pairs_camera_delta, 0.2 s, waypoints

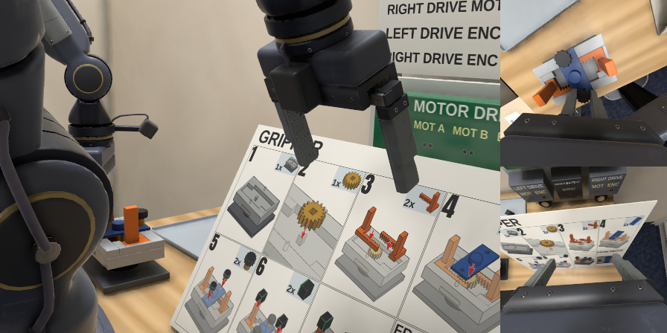R 92 -4 507, 32 83 46, 61 19 -77, 110. L -246 82 883, -1 97 22, 6 22 -97, 24. Base. Camera 379, 1 -98 -22

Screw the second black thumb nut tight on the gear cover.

R: position x=+0 y=+0 z=+0 | L: position x=+0 y=+1 z=+0 rotation rx=-0.1 ry=+1.5 rz=+0.4 grip=-24 | base forward=+0 left=+0 turn_left=+0.0
